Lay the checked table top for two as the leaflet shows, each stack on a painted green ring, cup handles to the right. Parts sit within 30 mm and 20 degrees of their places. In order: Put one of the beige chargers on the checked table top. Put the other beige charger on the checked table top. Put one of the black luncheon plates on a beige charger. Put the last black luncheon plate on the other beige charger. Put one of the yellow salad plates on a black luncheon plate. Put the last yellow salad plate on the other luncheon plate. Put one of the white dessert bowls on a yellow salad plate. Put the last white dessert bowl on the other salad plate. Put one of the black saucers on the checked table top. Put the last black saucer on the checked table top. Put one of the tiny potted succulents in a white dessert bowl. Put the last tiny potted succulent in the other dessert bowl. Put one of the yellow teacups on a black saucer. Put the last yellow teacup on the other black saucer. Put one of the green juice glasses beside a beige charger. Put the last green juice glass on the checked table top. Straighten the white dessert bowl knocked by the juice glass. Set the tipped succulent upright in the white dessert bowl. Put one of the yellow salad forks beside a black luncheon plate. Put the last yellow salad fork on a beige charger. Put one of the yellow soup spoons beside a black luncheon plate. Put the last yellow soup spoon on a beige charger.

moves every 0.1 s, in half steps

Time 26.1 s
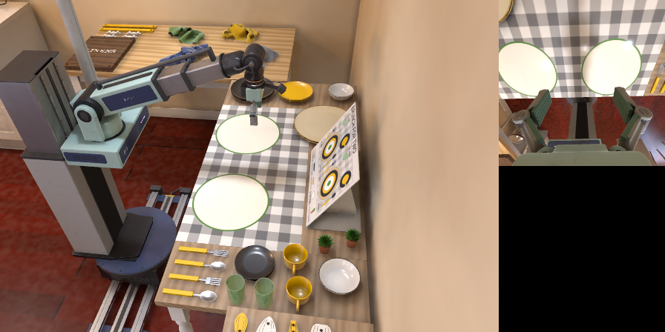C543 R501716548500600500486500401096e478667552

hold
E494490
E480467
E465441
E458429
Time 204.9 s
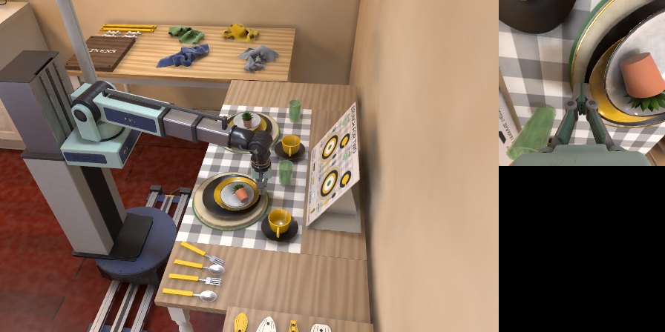C543 R504779516500600500400500501000e481721525

R473500501
R473500501
R477500500
R479500499
R485500500
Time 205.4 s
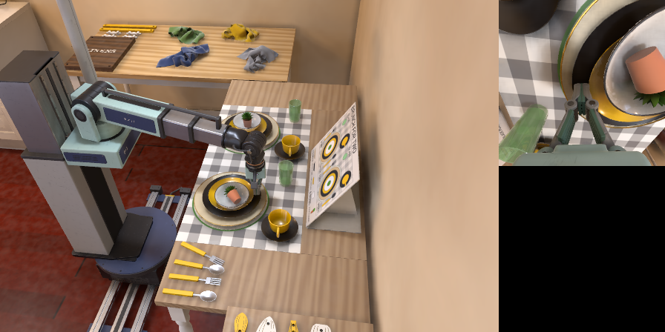C543 R499779516500600500400500501000e476721526

hold
hold
hold
hold
hold
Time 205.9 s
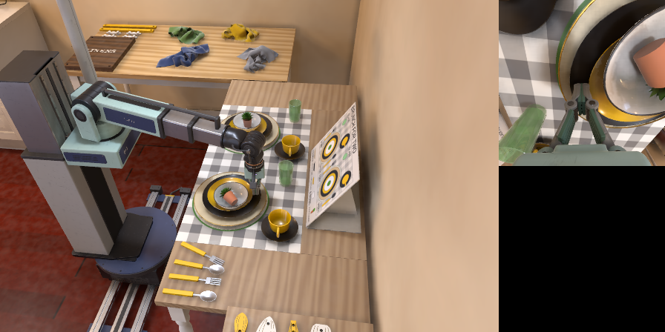C543 R498779517500600500400500501000e475720526

R506482499
R513462495499498504500
R523436476497490513500
R528420454496480524500
R525406436493474531500
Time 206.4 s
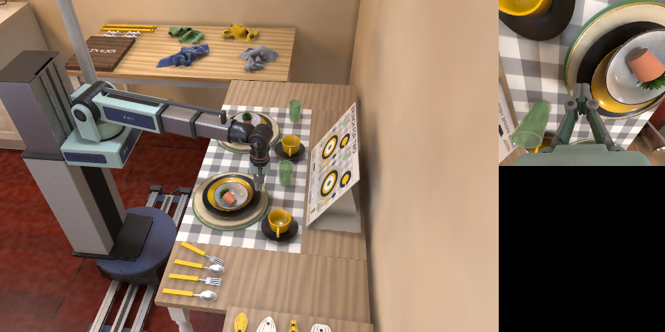C543 R502768512492600498401492494000e481713523

R517400436494472534522
R501400465494474533500
R484412500495476530500
R469450539495476530500
R459496558493478531500
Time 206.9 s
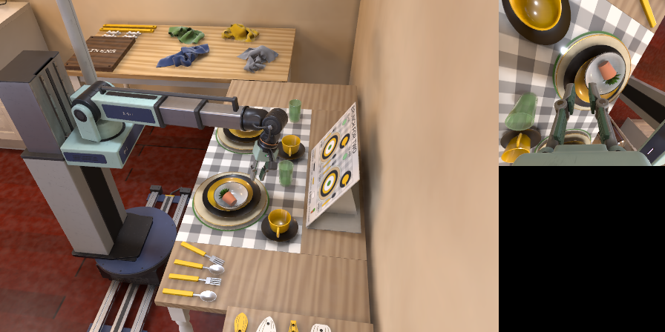C543 R500750509471595490408469476022e493699522

R459552551494476533500
R458590531493476531500
R461606510496482524500
R466604496
R471582493
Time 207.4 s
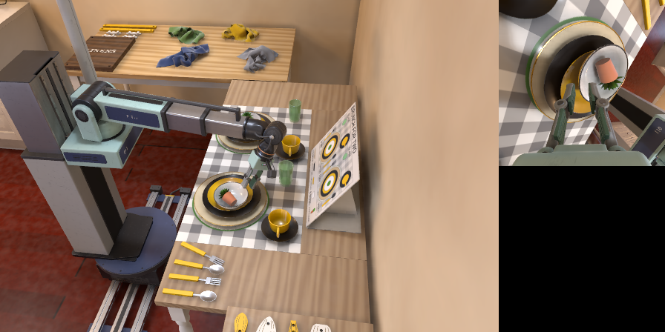C543 R492769514456588482418453467022e493716532

R479560491500500500500
R486534495
hold
hold
hold
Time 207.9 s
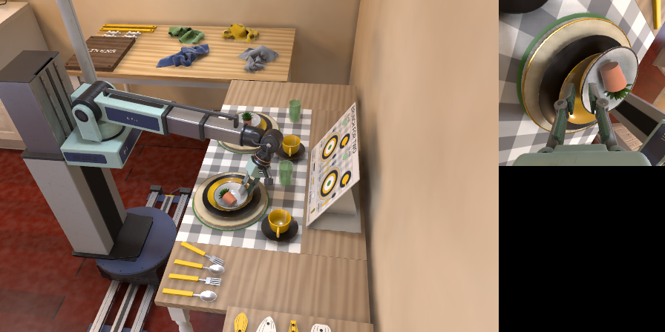C543 R489775513457588482418453467022e490723531

R500500500500500500478
hold
hold
hold
R500498500
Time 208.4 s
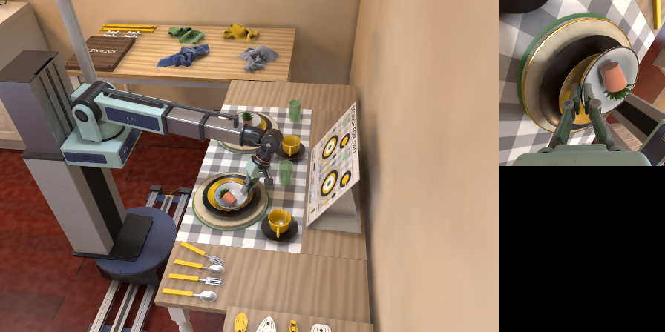C543 R489775513457588482418453467005e490723531

R500494500
R500488500
R500484500
R500482500
R500486500
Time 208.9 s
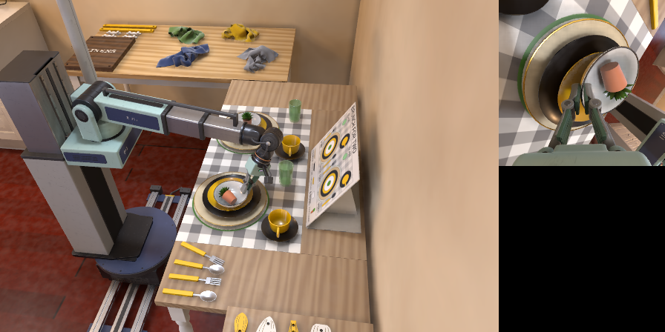C543 R490772513457588482418453467005e490721531

R500490500
hold
hold
hold
R499500511
R495500522
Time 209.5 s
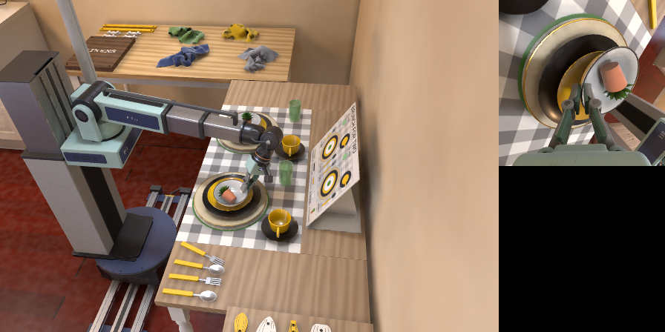C543 R489772514457588482418453467005e490720531

R492502533
R491502539
R493506537
R495508530
R497510519500500502500
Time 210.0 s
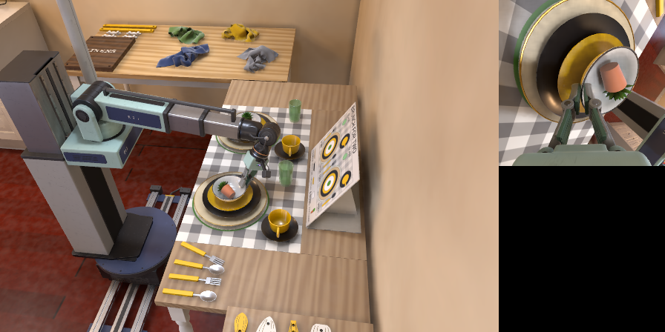C543 R488773521457588482418453467005e488721537

R499512511500500502516
R499510504
hold
R500502500500500500500
hold
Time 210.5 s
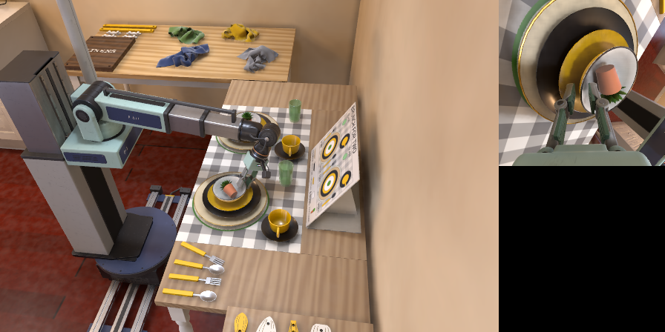C543 R488775521456588482418453466022e488723538

hold
hold
hold
hold
R507484504
R516468506500500498540
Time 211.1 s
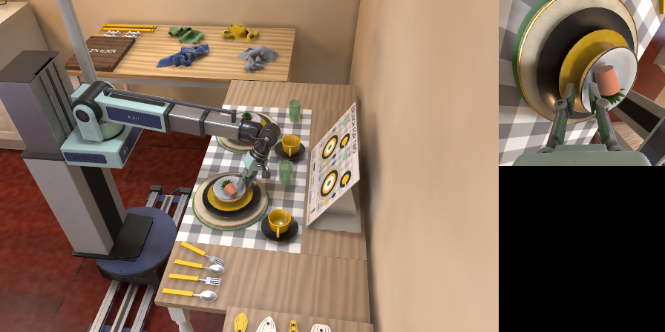C543 R488774522457588482418453466022e488723538

R523452511496494491500
R525440510491488482500
R519432510487484474500
R512426507484480469500
R495428505483478467500
